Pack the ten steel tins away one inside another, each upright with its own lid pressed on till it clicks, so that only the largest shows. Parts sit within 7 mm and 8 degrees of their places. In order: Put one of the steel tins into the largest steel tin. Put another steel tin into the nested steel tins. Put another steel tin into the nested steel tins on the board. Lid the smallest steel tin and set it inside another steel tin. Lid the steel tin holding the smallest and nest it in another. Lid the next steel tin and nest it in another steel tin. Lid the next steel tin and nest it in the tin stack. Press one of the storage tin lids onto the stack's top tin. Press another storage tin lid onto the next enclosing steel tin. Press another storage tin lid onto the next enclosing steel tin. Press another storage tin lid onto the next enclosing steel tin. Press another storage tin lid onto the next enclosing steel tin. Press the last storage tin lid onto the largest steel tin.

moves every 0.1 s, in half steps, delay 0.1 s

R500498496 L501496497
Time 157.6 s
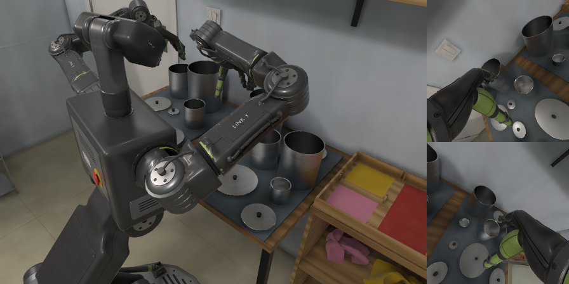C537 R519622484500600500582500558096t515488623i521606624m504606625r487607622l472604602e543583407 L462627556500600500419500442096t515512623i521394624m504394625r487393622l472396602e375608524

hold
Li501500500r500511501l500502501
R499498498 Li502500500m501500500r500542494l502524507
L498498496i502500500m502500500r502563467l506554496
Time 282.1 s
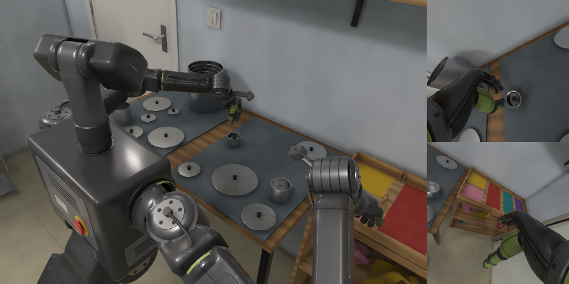C537 R572638360499600500587500550096t515488623i521606624m504606625r487607622l472604602e535626282 L523671520501600501459502409018t515470625i524437626m506436625r490460566l479461559e433620495

L447470542500496500500
L448482544498496501500
L450494545498496501500
L442502553500494500500
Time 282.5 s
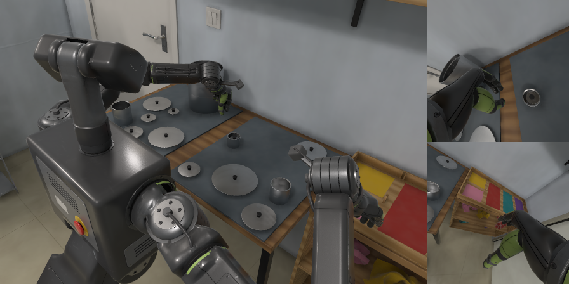C537 R571638360500600500587500550096t515488623i521606624m504606625r487607622l472604602e535626282 L514666528501600501461501408018t515470625i524437626m506436625r490460566l479461559e426618497

L430506563500494500500
L419510568498492501500
L415514569498492501500e446502507
L418516571500492500500
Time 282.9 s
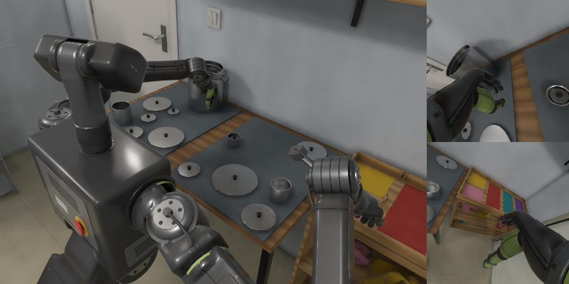C537 R571638360499600500587500550096t515488623i521606624m504606625r487607622l472604602e535626282 L500668541500600500465500406018t515470625i524437626m506436625r490460566l479461559e416620499

L421518574500492500500
L421520576500492500500
L421518576500494500500
L423518575500494500500
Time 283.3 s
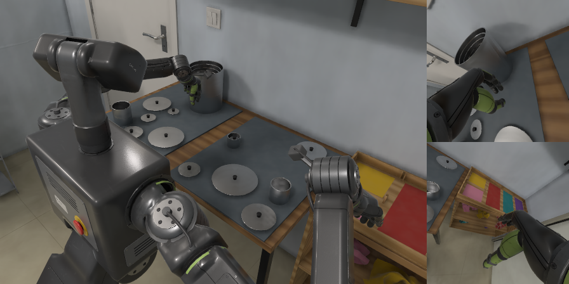C537 R571638360500600500587500550096t515488623i521606624m504606625r487607622l472604602e535626282 L483672557500600499471500404018t515470625i524437626m506436625r490460566l479461559e406621500

L429522572502494499500e484504500
L438520561502496499500e487504497
L446514550
L454522542500498500500
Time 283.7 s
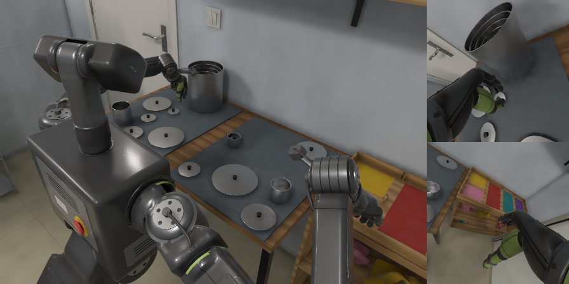C537 R571638360500600500587500550096t515488623i521606624m504606625r487607622l472604602e535626282 L468677572500600500474500403018t515470625i524437626m506436625r490460566l479461559e402623499

L462534535
L473538528
L481540522
L491538511
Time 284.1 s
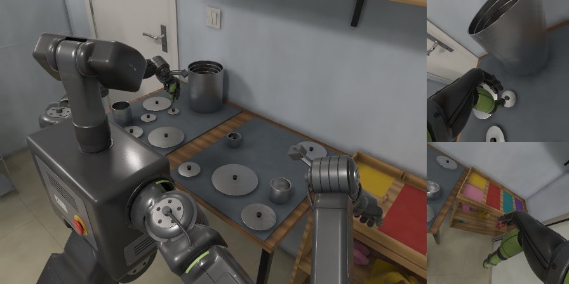C537 R571638360500600500587500550096t515488623i521606624m504606625r487607622l472604602e535626282 L460684580500600499475499403018t515470625i524437626m506436625r490460566l479461559e403627499

L497534503
L498518499
L498504499
hold
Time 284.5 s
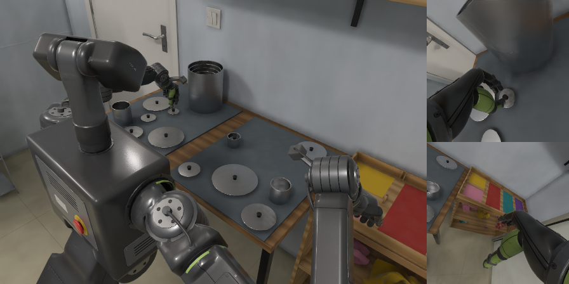C537 R571638360500600500587500550096t515488623i521606624m504606625r487607622l472604602e535626282 L459691581500600499475500403018t515470625i524437626m506436625r490460566l479461559e405630499

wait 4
L501498498
hold
hold
hold
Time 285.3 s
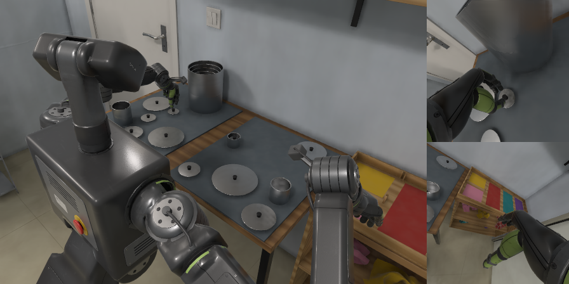C537 R571638360500600500587500550096t515488623i521606624m504606625r487607622l472604602e535626282 L459691581500600500475500403018t515470625i524437626m506436625r490460566l479461559e405630499

L499508496
L499520496502500499500
L499524498
L498520499
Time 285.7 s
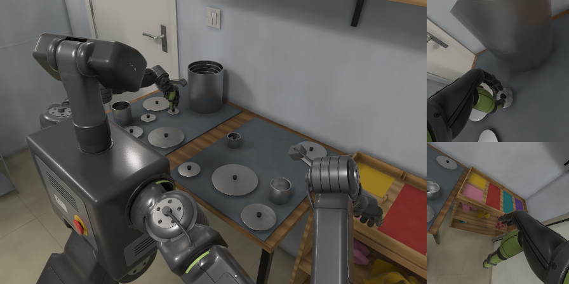C537 R571638360500600500587500550096t515488623i521606624m504606625r487607622l472604602e535626282 L459694581500600500475500403018t515470625i524437626m506436625r490460566l479461559e405631499

L498516499
L498512499
L498508501
L498504501
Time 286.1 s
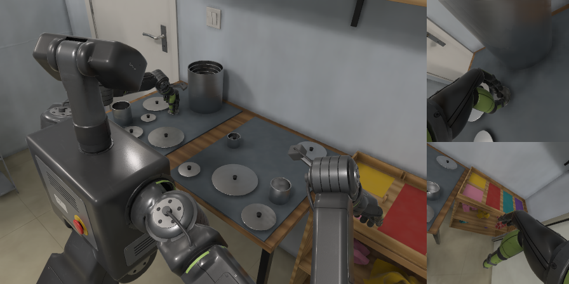C537 R571638360500600500587500550096t515488623i521606624m504606625r487607622l472604602e535626282 L459697581500600500475500403018t515470625i524437626m506436625r490460566l479461559e406634498

hold
hold
Lt500494500i500506500m500505500
hold
Lt500493500i500506500m500505500
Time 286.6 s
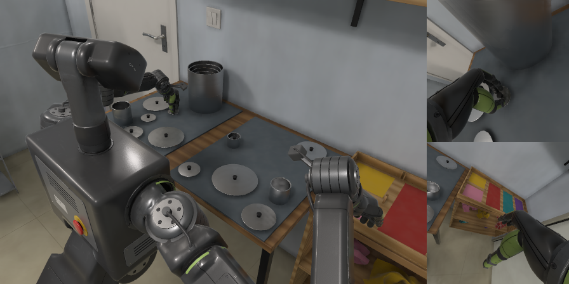C537 R571638360500600500587500550096t515488623i521606624m504606625r487607622l472604602e535626282 L459697581500600500475500403015t515469625i524439626m506439626r490460566l479461559e406634498

L496504499t501492499i500507499m500501499
Lt501491499i500503499
Lt500492499i500501499
L496504499t501493498i499503499m500504499
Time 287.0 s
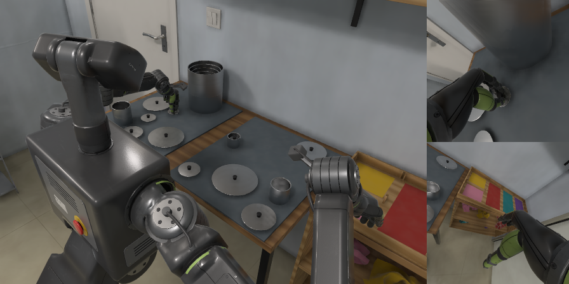C537 R571638360500600500587500550096t515488623i521606624m504606625r487607622l472604602e535626282 L459697581501600500475500403010t515466625i524444626m506439625r490460566l479461559e406634498

L496502499t501487495i498507498m500507498r500500498l500500498
L496500501t502481492i497511496m499510496r500500497
L496496501m499510496l501500497
L498492501r500500497
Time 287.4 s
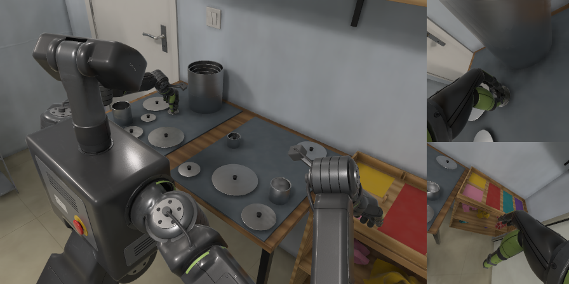C537 R571638360500600500587500550096t515488623i521606624m504606625r487607622l472604602e535626282 L458697581500600500475500403007t515463625i524444626m506440626r490460564l479461558e405634498

L500490500t501483494r500500497l501499497
L499488498
L499484498r500500497l500500498
L500478500l500500498
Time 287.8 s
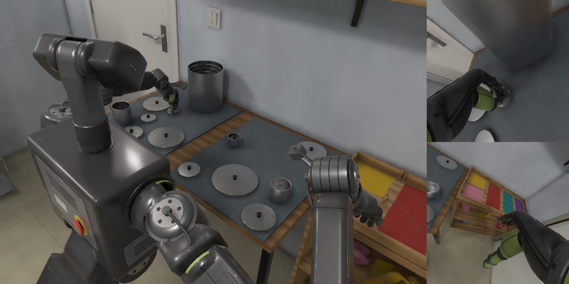C537 R571638360500600500587500550096t515488623i521606624m504606625r487607622l472604602e535626282 L458696581500600500475500403006t515463624i523445625m506440625r490460561l479460555e405633499

L500464500r500499497l500500498
L499450498e493472506
L503444495
L509446487500502500500t501483494i499509497r499499499l500499499
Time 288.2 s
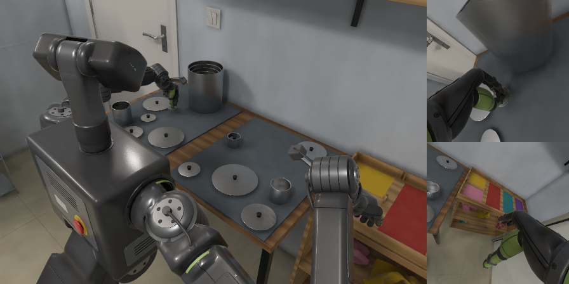C537 R571638360500600500587500550096t515488623i521606624m504606625r487607622l472604602e535626282 L459689581500600501475501403006t515463624i523445625m506440625r491459558l479460553e404630499

L525452470500508500500
L539456452498514501500
L553458436500522500500t500483494i498507497r500499499l500499499
L563458427500528500500
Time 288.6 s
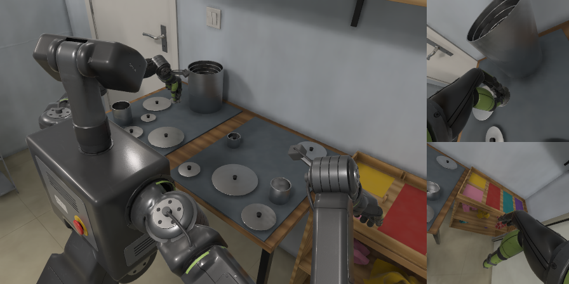C537 R571638360500600500587500550096t515488623i521606624m504606625r487607622l472604602e535626282 L464679575500600500470500405005t515463624i524446625m506440626r490458557l479459552e401625499

L565456422500530500500
L563454420498532501500e498480501
L567460421498534501500e510480499
L572468424498536499500e519488501
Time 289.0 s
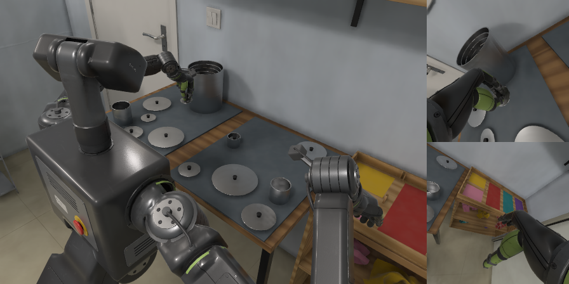C537 R571638360500600500587500550096t515488623i521606624m504606625r487607622l472604602e535626282 L479669557500600501447500415005t514463624i524446625m506440626r490457556l478458551e400621499

L578478429499538498500t501483494i498506498m500510495e532494502
L579488432500538500500e540498501
L583496433500538500500e552500500
L584498435500536500500
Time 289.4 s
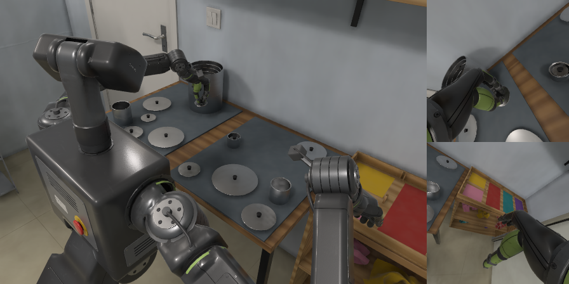C537 R571638360500600500587500550096t515488623i521606624m504606625r487607622l472604602e535626282 L494666544500600501428500430005t514463624i524446625m506440625r490457556l478458551e405620500

L578502439500534500500
L571504441499530498500
L560514448499526498500
L550522455500522500500
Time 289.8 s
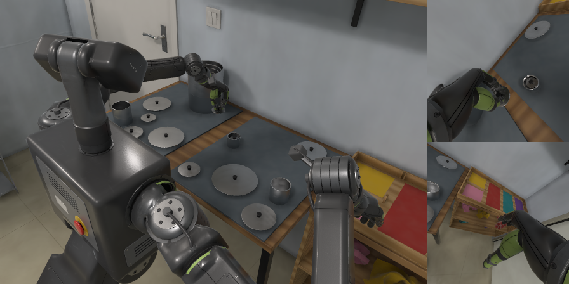C537 R572638360499600500587500550096t515488623i521606624m504606625r487607622l472604602e535626282 L512666531500600500413500451005t514463624i524446625m506440625r490457556l478458551e417621499

L548528456500520500500
L548530456499520498500e541510491
L535534468499516498500e529512492
L516540481500512500500
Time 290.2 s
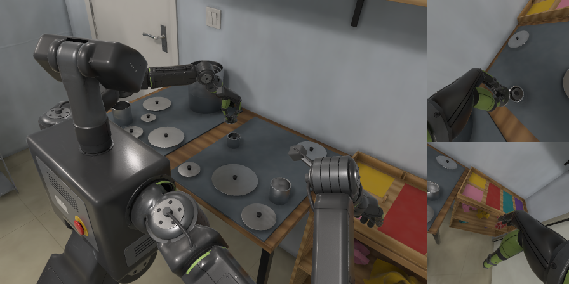C537 R571638360500600500587500550096t515488623i521606624m504606625r487607622l472604602e535626282 L523672521500600500406500465005t514463624i524446625m506440625r490457556l478458551e426624497

L504542493500510500500
L501534498499508498500
L498520499
hold
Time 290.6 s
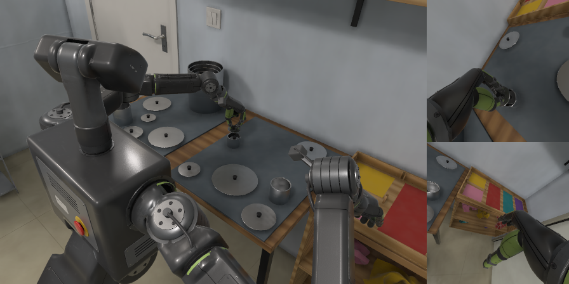C537 R571638360500600500587500550096t515488623i521606624m504606625r487607622l472604602e535626282 L526682519500600500404500473005t514463624i524446625m506440625r490457556l478458551e429629496

hold
hold
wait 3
L496498501
hold
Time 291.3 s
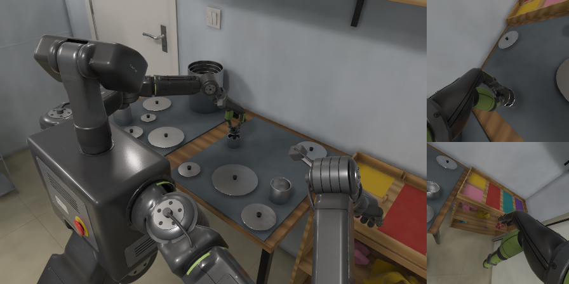C537 R571638360499600500587500550096t515488623i521606624m504606625r487607622l472604602e535626282 L526682519500600500404500473005t514463624i524446625m506440625r490457556l478458551e429629496

L496498501
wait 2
L496504495
L497510488
L497514490
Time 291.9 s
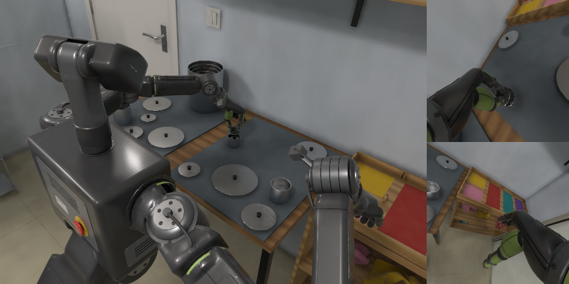C537 R571638360499600500587500550096t515488623i521606624m504606625r487607622l472604602e535626282 L526682519500600500404500473005t514463624i524446625m506440625r490457556l478458551e428629496

L499512496
L499508498
L498506499
L498506501
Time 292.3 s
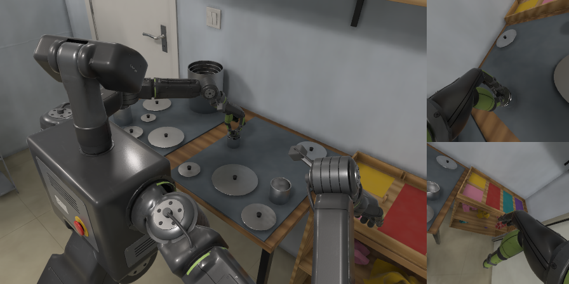C537 R571638360499600500587500550096t515488623i521606624m504606625r487607622l472604602e535626282 L526685517500600500404500473005t514463624i524446625m506440625r490457556l478458551e428631496

L498508501
L498508499
L498508499
L498504499
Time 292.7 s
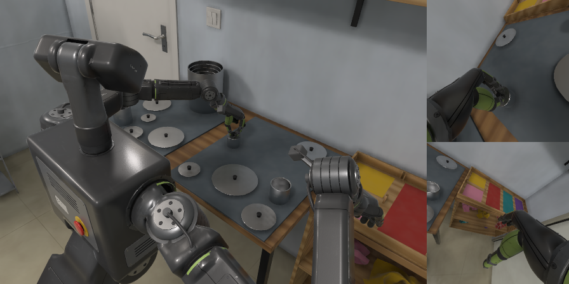C537 R571638360500600500587500550096t515488623i521606624m504606625r487607622l472604602e535626282 L526687517500600500404500473005t514463624i524446625m506440625r490457556l478458551e428632496

L498504499
hold
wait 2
L498508499
L498512499
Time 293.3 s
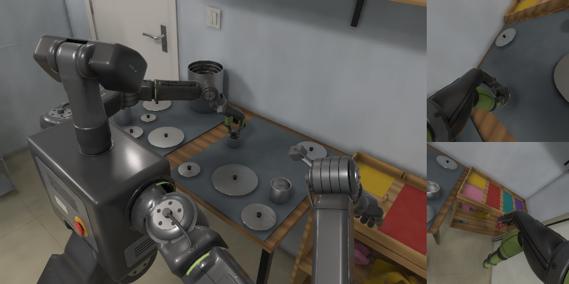C537 R571638360500600500587500550096t515488623i521606624m504606625r487607622l472604602e535626282 L526687517500600500404500473005t514463624i524446625m506440625r490457556l478458551e429632496

L496516499
L496518499
L496520499
L498522499
